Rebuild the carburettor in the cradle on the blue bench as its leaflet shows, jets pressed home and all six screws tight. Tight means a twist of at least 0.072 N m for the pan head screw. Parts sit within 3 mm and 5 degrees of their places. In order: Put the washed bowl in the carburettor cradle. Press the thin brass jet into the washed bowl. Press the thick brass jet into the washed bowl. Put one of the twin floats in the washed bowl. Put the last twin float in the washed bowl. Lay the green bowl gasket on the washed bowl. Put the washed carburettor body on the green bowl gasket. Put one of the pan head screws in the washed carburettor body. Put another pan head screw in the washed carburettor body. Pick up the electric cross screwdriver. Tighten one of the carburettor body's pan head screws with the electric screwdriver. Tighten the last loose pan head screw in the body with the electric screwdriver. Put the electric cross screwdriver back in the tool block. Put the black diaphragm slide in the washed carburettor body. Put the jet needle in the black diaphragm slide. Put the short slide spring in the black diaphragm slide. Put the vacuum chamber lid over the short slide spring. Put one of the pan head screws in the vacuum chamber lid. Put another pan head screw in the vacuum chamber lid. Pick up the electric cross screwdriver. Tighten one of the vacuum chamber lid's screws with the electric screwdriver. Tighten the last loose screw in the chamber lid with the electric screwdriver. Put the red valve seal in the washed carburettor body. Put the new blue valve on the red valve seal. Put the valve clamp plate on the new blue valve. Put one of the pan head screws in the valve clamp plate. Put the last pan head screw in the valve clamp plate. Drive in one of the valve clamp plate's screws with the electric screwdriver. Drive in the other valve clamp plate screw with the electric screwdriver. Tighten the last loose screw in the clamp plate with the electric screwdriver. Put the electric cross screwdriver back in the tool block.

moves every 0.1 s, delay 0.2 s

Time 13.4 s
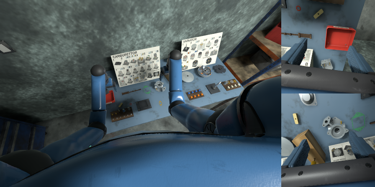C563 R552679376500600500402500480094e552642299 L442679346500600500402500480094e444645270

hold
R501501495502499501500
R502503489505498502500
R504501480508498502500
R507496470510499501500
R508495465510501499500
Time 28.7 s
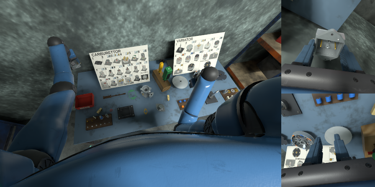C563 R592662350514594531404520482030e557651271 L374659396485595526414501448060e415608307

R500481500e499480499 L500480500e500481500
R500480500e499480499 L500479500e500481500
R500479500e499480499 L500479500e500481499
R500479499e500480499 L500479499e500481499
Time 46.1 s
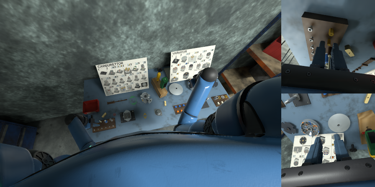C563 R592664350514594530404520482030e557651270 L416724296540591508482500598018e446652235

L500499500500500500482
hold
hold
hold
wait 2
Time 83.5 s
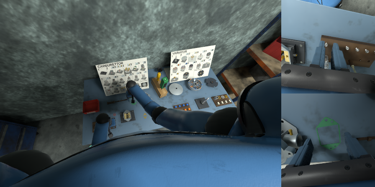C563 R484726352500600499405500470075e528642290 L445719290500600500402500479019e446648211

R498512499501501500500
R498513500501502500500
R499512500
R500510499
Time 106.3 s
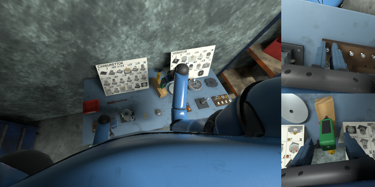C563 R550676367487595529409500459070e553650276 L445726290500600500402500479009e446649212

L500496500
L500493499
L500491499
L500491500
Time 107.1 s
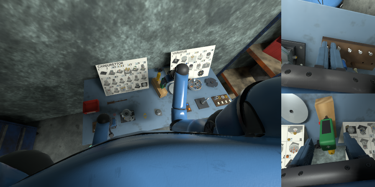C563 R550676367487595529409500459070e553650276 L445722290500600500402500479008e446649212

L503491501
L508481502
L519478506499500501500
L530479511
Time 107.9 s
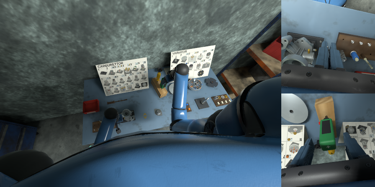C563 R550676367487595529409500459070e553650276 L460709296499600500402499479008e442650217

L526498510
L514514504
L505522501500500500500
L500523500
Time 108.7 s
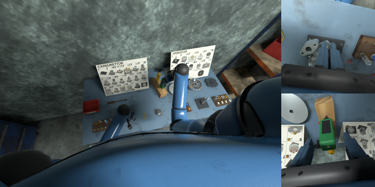C563 R550676367487595529409500459070e553650276 L475717301498600498402498479008e443652229

hold
hold
L500500499
L501501500
hold
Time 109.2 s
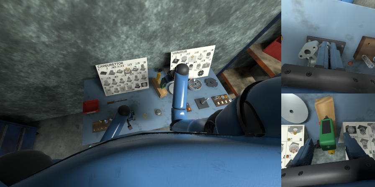C563 R550676367487595529409500459070e553650276 L475717301498600499402498479008e443652229

L501502500
hold
L500502500
L500503500
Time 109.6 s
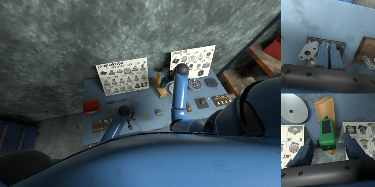C563 R550676367487595529409500459070e553650276 L475718301498600499402498479008e443652229

L500502500
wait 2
L500501500
L500501500500500500514
L500501499500500500504
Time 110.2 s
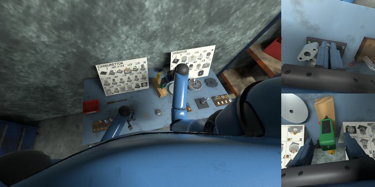C563 R550676367487595529409500459070e553650276 L475719301498600499402498479008e443652230

hold
L500500499
hold
hold
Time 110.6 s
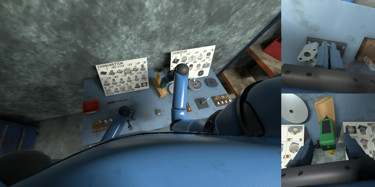C563 R550676367487595529409500459070e553650276 L475719301498600499402498479011e443652229

L500498500
L500489500
L500479500
L500474500
L500473500
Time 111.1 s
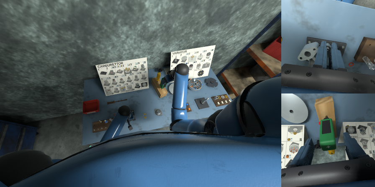C563 R550676367487595529409500459070e553650276 L475716301499600499402498479012e443652229

L499472501
L496474500500500500507
L482485497
L466498493
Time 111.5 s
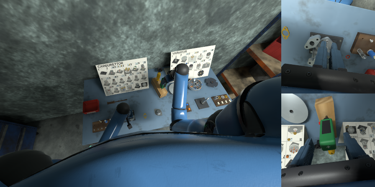C563 R550676367487595529409500459070e553650276 L475704301499600499402499479012e443651229

L455509490
L451516489500500500500
L451519489501500499500
L454520490
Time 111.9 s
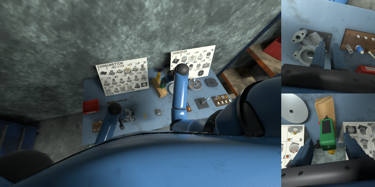C563 R550676367487595529409500459070e553650276 L459704298499600499402499479019e443650219

L462521492
L471521494
L482520496
L492518498
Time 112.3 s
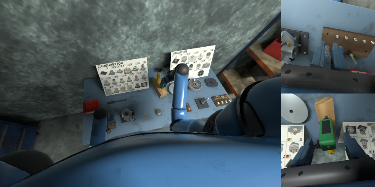C563 R550676367487595529409500459070e553650276 L442712294501600499402501478019e447649215

L497511499
hold
hold
hold
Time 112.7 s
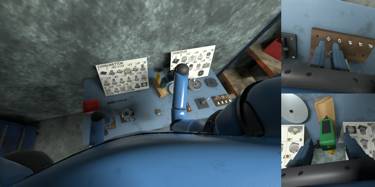C563 R550676367487595529409500459070e553650276 L437719293500600499402500479019e449649215

hold
L501506500
L501512499
L501513499
L501511500
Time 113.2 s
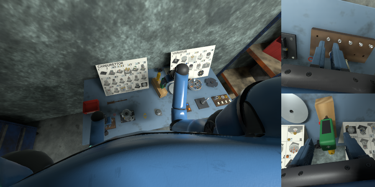C563 R550676367487595529409500459070e552650276 L437720293500600499402500479019e449649215

L500509500
L500507500
hold
hold
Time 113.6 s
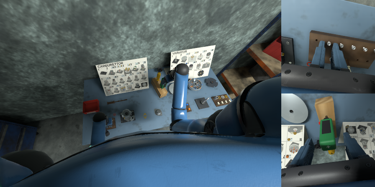C563 R550676367487595529409500459070e553650276 L437726292500600499402500479019e449650216

L500500500500500500481
hold
hold
hold
hold
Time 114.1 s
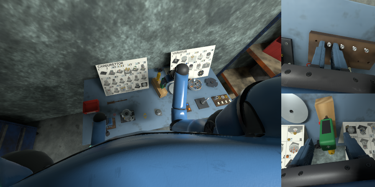C563 R550676367487595529409500459070e553650276 L437727293500600500402500479009e448650216

hold
L500499499
L500495500
L500492500
L500491500
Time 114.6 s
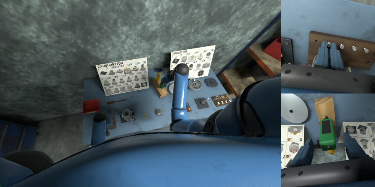C563 R550676367487595529409500459070e553650276 L437726293500600500402500479008e449650216

L500491500
L500494500
L500498500
hold
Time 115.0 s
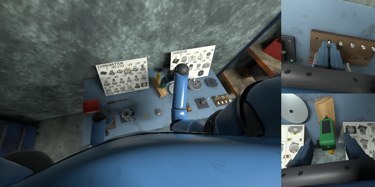C563 R550676367487595529409500459070e553650276 L437722293500600500402500479008e449649215

hold
L502490502
L505480505501500500500
L511475510
L517472515
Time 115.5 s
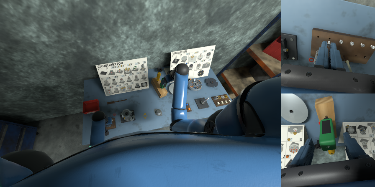C563 R550676367487595529409500459070e553650276 L438719293500600500402500479008e449649215

L522471522501501499500
L526473528
L529476532501501498500
L531479535501500497500
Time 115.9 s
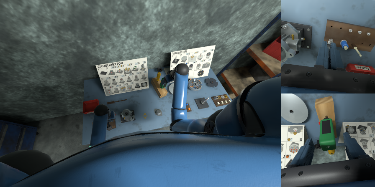C563 R550676367487595529409500459070e553650276 L448705303500600502402500479008e445651223

L533485535500500497500
L535492534500499497500
L532502529500499497500
L526512523501500497500
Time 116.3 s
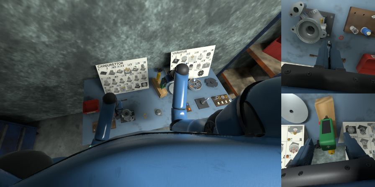C563 R550676367487595529409500459070e553650276 L461699317503600502402504480008e446652235

L514520513501500498500
L504524504
L500524500
L499523499
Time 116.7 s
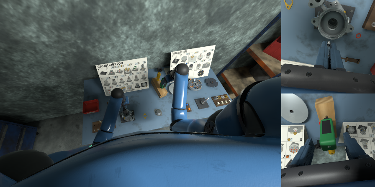C563 R550676367487595529409500459070e552650275 L470707325506600502403507479008e448651246

L499521500
L500517500
L501509500
hold
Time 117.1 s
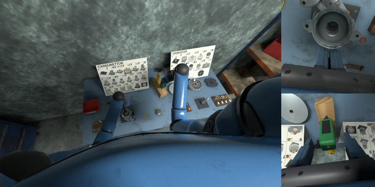C563 R550676367487595529409500459070e553650276 L470715326506600503403507479008e448651246

hold
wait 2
L499501500
L499502500
L500503500
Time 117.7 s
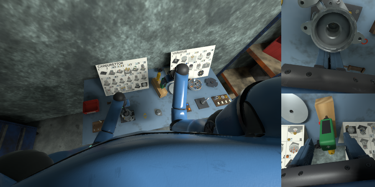C563 R550676367487595529409500459070e553650276 L470717325506600503403507479008e448651246

L500503500
L500503500
L500503500
L500502500
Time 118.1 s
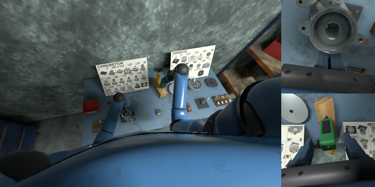C563 R550676367487595529409500459070e553650276 L470718325506600503403507479008e448651246

L499502500
hold
hold
hold
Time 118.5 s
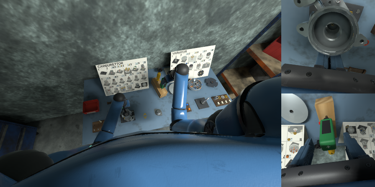C563 R550676367487595529409500459070e553650276 L470719326506600503403507479008e448651246

L500501500
L500502500500500500514
L500501500500500500504
hold
L500500500
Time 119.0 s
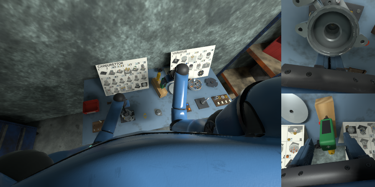C563 R550676367487595529409500459070e553650276 L470720326506600503403507479008e448651247

hold
hold
L500498500
L500489500
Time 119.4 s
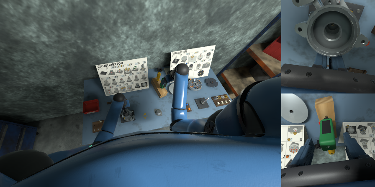C563 R550676367487595529409500459070e553650276 L470720326506600503403507479012e448651247

L500479500
L500475500
L500474500
L500473499
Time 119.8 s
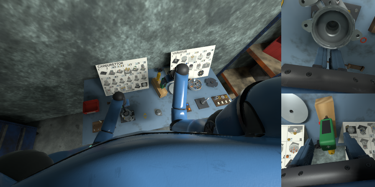C563 R550676367487595529409500459070e553650276 L470714326506600503403507479012e448651246

L499474498500501500503
L491482494500506500500
L482489490501511500500
L475496487502515500500
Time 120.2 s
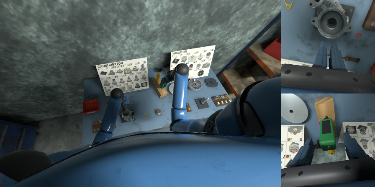C563 R550676367487595529409500459070e552650276 L469702325507600503402507481012e448651246

L472501486502517500500
L473503486502517500500
L475503487503518501500
L475504487503518501500
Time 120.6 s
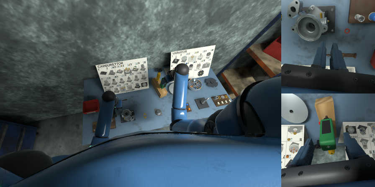C563 R550676367487595529409500459070e553650276 L456701319508600505401508508015e446652237

L476504487502518501500
L476504488503518501500
L476504489503518501500
L477504488502518501500
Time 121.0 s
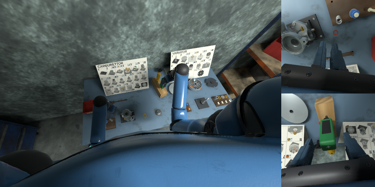C563 R550676367487595529409500459070e553650276 L447702314509599506406506532015e446652231

L477504488503518501500
L476504487503517501500
L474504486503516501500
L474503485502514502500
